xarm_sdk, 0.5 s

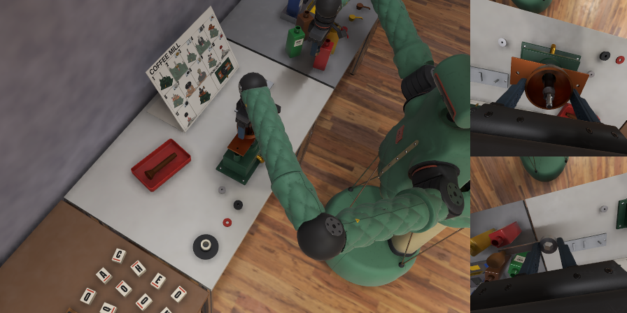R 509 -303 242, 0 0 -100, 38 93 0, 34. L 717 68 199, 0 0 -100, 38 92 0, 85. Camera 691 897 1384, 4 -51 -86, -99 -15 4
right.set_servo_cartesian([508.9, -303.0, 241.5, 179.9, -0.1, 158.0])
right.set_gripper_position(259)
left.set_servo_cartesian([717.1, 67.7, 199.5, 179.9, -0.1, 157.7])
left.set_gripper_position(653)

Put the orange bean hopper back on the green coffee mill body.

right.set_servo_cartesian([508.9, -303.0, 242.0, 180.0, -0.1, 158.0])
right.set_gripper_position(3)
left.set_servo_cartesian([716.7, 68.0, 196.3, 179.9, -0.2, 158.2])
left.set_gripper_position(574)
